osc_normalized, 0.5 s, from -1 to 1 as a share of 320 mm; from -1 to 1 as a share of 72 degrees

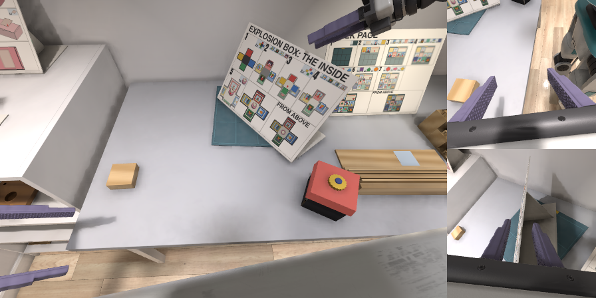R 662 -371 301, 46 64 -62, 40 -77 -50, 42. L 276 279 158, 11 -75 -65, -99 -15 0, 100. Base. Head -10 54. Camera 142 -13 568, 58 -10 -81, -17 -98 0

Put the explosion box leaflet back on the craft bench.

[0.006, 0.014, -0.018, 0.001, 0.002, -0.001, 0.34, 0.000, 0.000, 0.000, 0.000, 0.000, 0.000, -0.56, 0.000, 0.000, 0.000, 0.000, 0.000]
